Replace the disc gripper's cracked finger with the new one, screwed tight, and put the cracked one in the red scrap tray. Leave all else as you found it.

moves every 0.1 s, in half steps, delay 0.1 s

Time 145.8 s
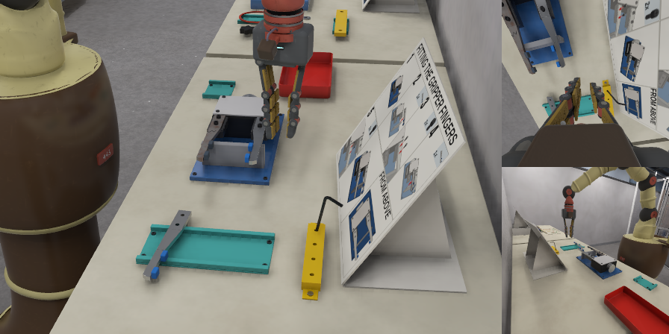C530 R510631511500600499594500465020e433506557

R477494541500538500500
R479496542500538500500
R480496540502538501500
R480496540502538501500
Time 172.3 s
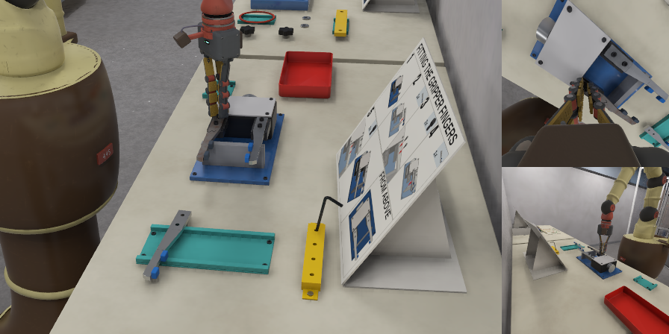C530 R481650571499600500557500418008e421496582

R494498501500426500500
R494498501501426498500
R494498501500426500500
R493498499500426500500
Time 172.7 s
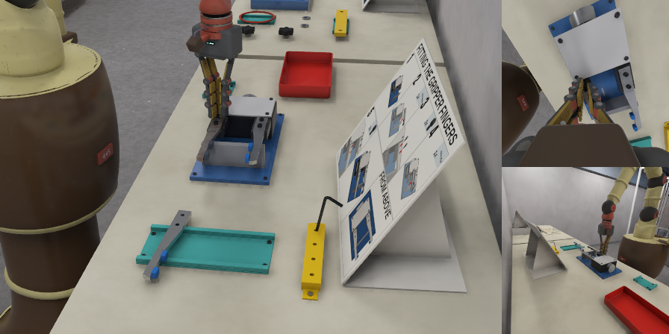C530 R480650571499600500592500460008e421496583

R493498499500426500500
R493498499500426500500
R494498498500426500500
R494496498502426501500
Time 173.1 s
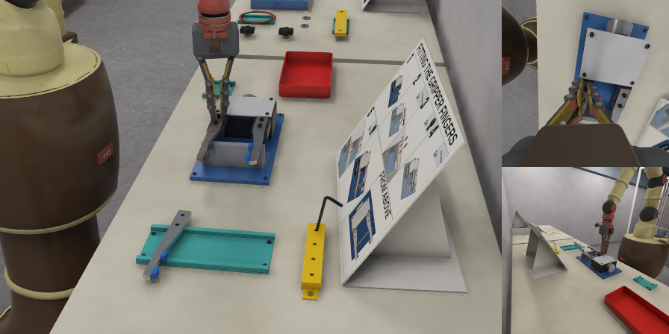C530 R479650571500600499599500514007e420495583

R494496498500426500500
R494496498500428500500
R494496498500428500500
R495496496500436500500
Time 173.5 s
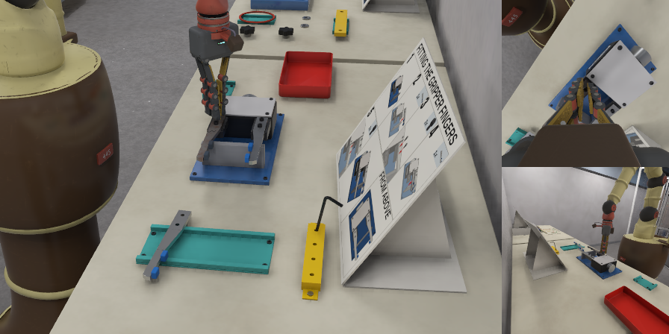C530 R479650571500600499577501564008e420495583

R495496496500446500500
R495496496500458500500
R497496497500470500500
R497496497500484500500
